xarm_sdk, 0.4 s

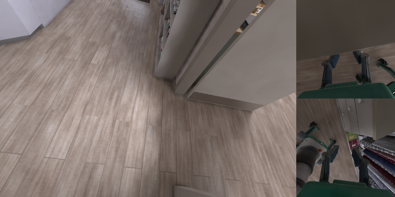R 324 -22 324, 31 -15 -94, 53 -79 30, 40. L 636 47 104, 41 -21 -89, -45 -89 0, 40. Base. Camera -3104 1063 853, -33 -41 -85, -92 36 19
right.set_servo_cartesian([324.0, -21.5, 323.6, 162.0, -9.6, 36.8])
right.set_gripper_position(292)
left.set_servo_cartesian([636.2, 47.0, 104.2, 179.8, -27.4, -26.9])
left.set_gripper_position(290)
base.move(0.0, 0.0, 0.0)

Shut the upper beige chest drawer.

right.set_servo_cartesian([324.8, -21.7, 323.2, 162.1, -9.5, 36.8])
left.set_servo_cartesian([636.4, 47.2, 104.2, 179.9, -27.9, -26.9])
base.move(0.1, 0.0, 0.0)
